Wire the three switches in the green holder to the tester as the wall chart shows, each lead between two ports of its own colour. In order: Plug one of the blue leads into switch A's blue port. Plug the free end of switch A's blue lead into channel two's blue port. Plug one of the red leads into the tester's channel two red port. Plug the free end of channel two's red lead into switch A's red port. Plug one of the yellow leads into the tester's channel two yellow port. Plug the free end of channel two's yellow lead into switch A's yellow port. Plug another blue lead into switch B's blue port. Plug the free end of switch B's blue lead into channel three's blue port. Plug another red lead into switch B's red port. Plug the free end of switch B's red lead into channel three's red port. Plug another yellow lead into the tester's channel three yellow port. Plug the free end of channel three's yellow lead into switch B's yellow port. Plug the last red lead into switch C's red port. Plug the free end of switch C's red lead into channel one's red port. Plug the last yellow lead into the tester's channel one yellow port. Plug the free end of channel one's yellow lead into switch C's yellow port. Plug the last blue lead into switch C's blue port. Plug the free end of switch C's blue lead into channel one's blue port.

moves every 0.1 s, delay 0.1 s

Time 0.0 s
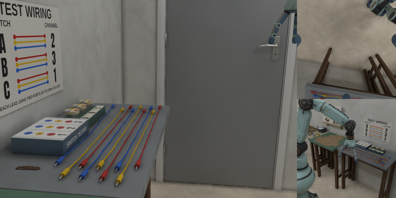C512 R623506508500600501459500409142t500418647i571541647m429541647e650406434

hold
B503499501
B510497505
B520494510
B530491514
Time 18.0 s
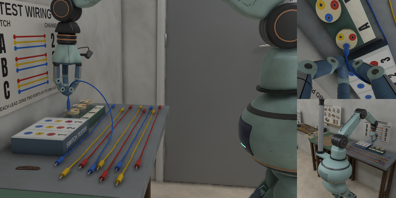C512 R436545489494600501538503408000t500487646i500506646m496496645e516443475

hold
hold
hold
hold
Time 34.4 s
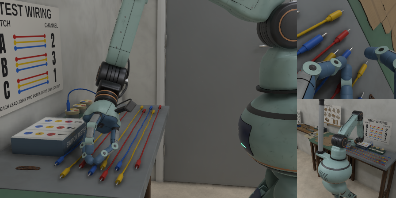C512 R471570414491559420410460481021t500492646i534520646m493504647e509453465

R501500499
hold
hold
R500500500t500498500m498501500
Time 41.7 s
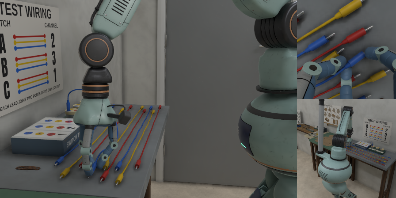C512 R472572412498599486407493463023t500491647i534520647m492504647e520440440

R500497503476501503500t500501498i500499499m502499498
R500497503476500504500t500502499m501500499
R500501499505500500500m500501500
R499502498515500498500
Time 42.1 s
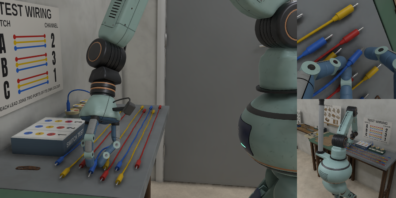C512 R472571413495590457408479468021t500491646i534520647m493503646e518440451

hold
hold
hold
hold
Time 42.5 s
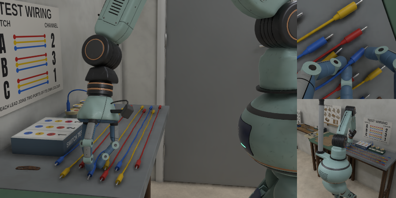C512 R472572412496595469407485465021t500491647i534519646m493504646e519439447

R500499501490500501500
R499497502479500502500
R498496503473500504500
R498497503469500505500
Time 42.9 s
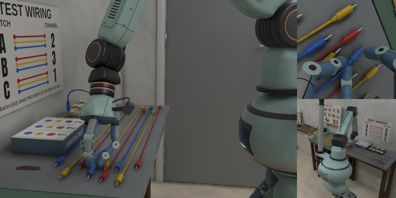C512 R472571412495587451408477469021t500491647i534519646m493504646e518440451

R499499503468500505500
R498501504468501506500
R498501503477501504500
R499500502
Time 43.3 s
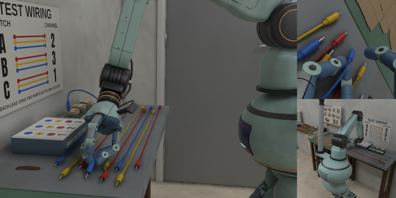C512 R471570412489558419410460484021t500491647i534519646m493504646e510451463

R500500500497500501500
hold
R500500500
hold
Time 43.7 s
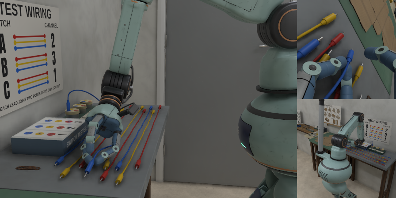C512 R471570412488553416410458486021t500491647i534519646m493504646e508455465

hold
hold
Ri491495501
Ri493496502
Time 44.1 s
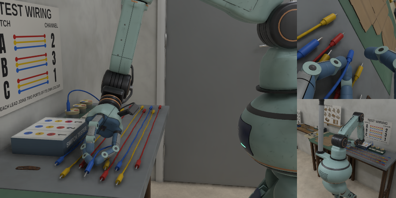C512 R471569412488553416410458486021t500491647i534519646m493504646e508455465

Ri493496502
Ri492496501
Ri491495500
Ri490494499
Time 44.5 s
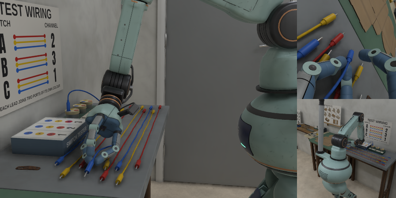C512 R471569412488553416410458486015t500491647i526515649m493504646e508455465

Ri490494498
Ri491495498
hold
hold
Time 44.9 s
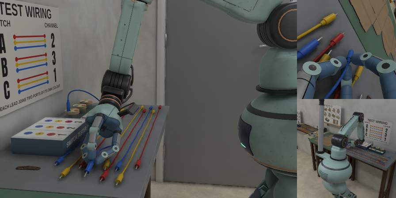C512 R471569412488553416410458486006t500491647i514508647m493504646e508455465

hold
R500489501503501499500t500505500i496498500m504498500
R499476502506503498500
R497464502511505497500t500505500i496498500m504497500
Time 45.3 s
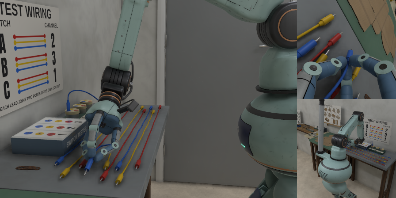C512 R471566413488556418410459486002t500493647i511506647m494504647e509452465

R494455504515506495500t500504498i496497498m504497497
R490447509520508493500t500508496i491494495m510494494
R484446515524510491500
R473451522526511491500t500508496
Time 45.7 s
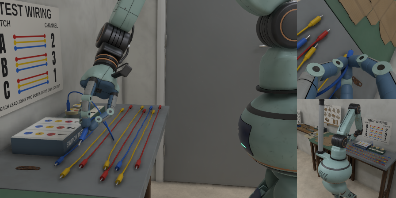C512 R469550415485572432406468487000t500494647i510506647m494504647e524432461

R463463529526511492500
R455474536524511493500
R453482540522510493500m509494495
R454491542519508494500
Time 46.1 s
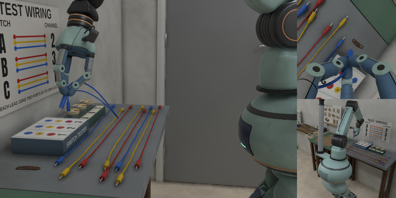C512 R452532430487594468401485495000t500494647i510506647m494504647e532424459

R454498544517507495500
R455507544515506495500
R456515543514506496500
R467526534511505497500
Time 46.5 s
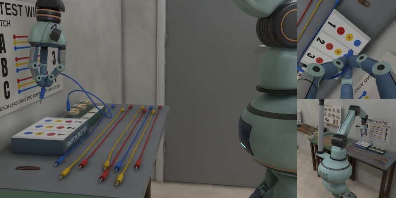C512 R432532450493599492400493502000t500494647i510506647m495504647e520436459

R480533521507503498500
R492531510504501499500
R499524504
R501513501
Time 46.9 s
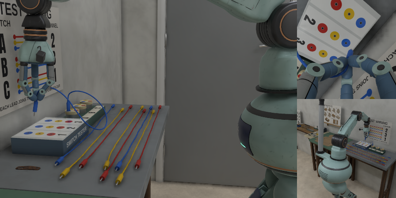C512 R425544458496600501400496505000t500494647i510506647m495504647e510452461

hold
hold
hold
hold
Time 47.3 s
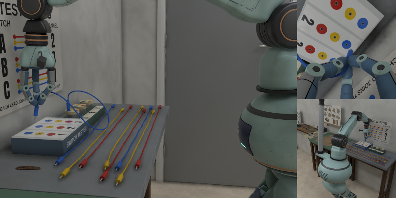C512 R425546458496600501400496505000t500494647i510506647m495504647e509453461

R505504500
R510508499
R508508499
R503505499
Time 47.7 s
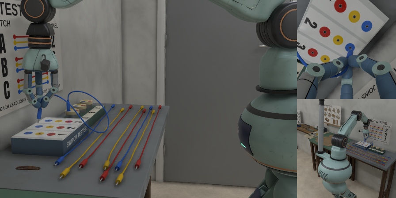C512 R428548458496600501400496505000t500494647i510506647m495504647e510451460

hold
R500501500
hold
R500500500
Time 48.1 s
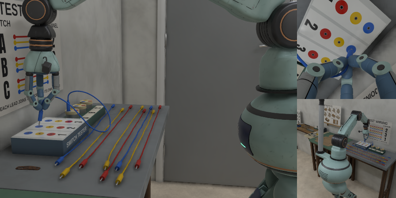C512 R428549458496600501400496505000t500494647i510506647m495504647e510451460

hold
hold
R500501501
R499502502
R499503502
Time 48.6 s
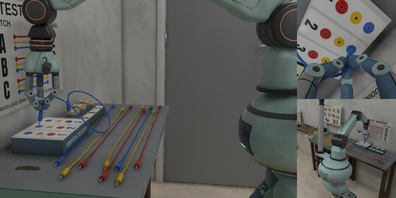C512 R428549458496600501400496505000t500494647i510506647m495504647e510451460

hold
R499502500
R499502500
R499503500
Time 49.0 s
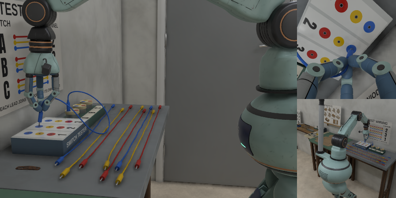C512 R428550458496600501400496505000t500494647i510506647m495504647e509452461

R498503499
R496503499
R495504499
R495506499
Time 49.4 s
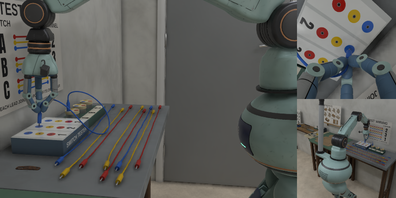C512 R426551458496600501400496505000t500494647i510506647m495504647e509453460

R496508499
R498511499
R500514499
hold
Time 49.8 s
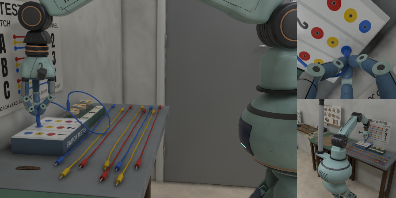C512 R425553457495600501400495505000t500495647i510506647m495504647e507456460

R500508500
R500508500i491495495
Rt500508496i490494495m510493494
R499501500500500500500
Rt500510495i488493494m512492493
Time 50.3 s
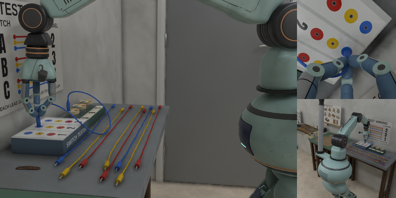C512 R425554458495600501400495505000t500495647i510506647m495504647e507457460

Rt500508497i491495496m509494495
hold
R500500500
hold
R499501500
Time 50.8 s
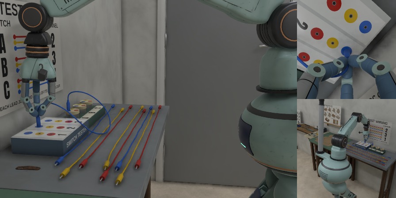C512 R425553458495600501400495505000t500495648i510506647m495504648e508456460

Rt500508496
R500500500
hold
hold
hold
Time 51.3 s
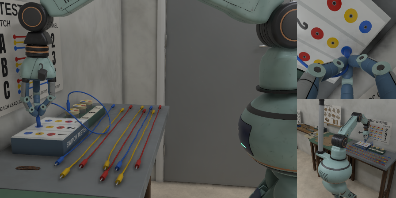C512 R425553458495600501400495505000t500495648i510506647m495504648e508456460

hold
R500503500t500506496i492495495m508494495
R501507500t500499498i498498497m501498497
R501509500t500489499i504502499m492503499
Rt500486500i507504500m488506500
Rt500486500i508505501m487507500
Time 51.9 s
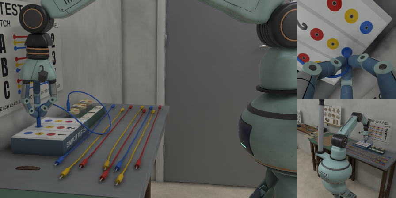C512 R425554458495600501400495505002t500492646i511506646m494504646e507456460

Rt500493500m492504500
Rt500498500i502501500m497502500
Rt500501500
hold
R500499500
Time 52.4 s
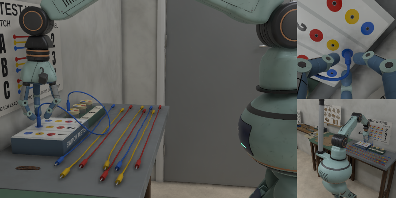C512 R425556458495600501400495505025t500480647i518510647m482510646e507457460

R500496500
R500491500
R500483500
R501472499
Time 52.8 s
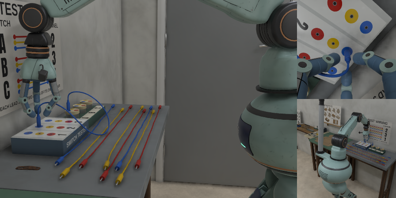C512 R425553458495600501400495505024t500480647i518510647m482510646e508456460

R505461497500498499500
R510451493500496499500
R519455485500492499500
R532468472499488499500
